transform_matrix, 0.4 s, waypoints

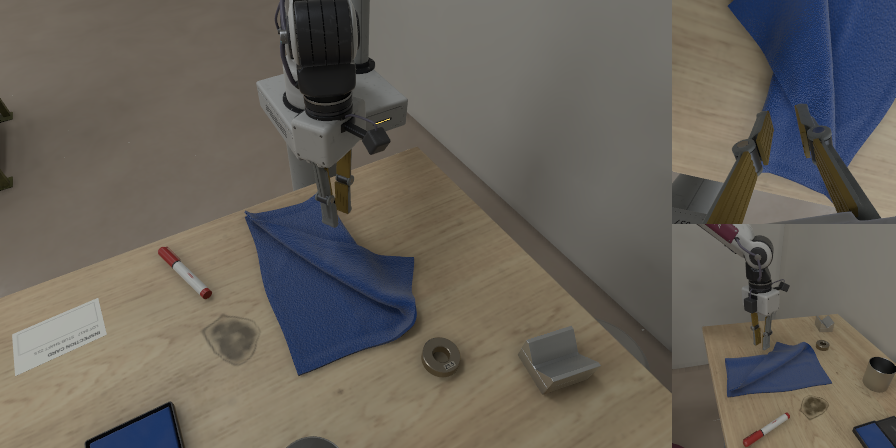R 490 -173 985, 8 -1 -100, 49 -87 5, 27. Camera 932 -378 1492, -61 28 -74, 45 89 -3
matrix: 0.869 0.488 0.079 0.490 0.490 -0.871 -0.012 -0.173 0.063 0.050 -0.997 0.985; gripper: 0.027

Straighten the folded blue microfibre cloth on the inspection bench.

matrix: 0.564 0.820 0.093 0.581 0.825 -0.563 -0.042 -0.089 0.018 0.100 -0.995 0.951
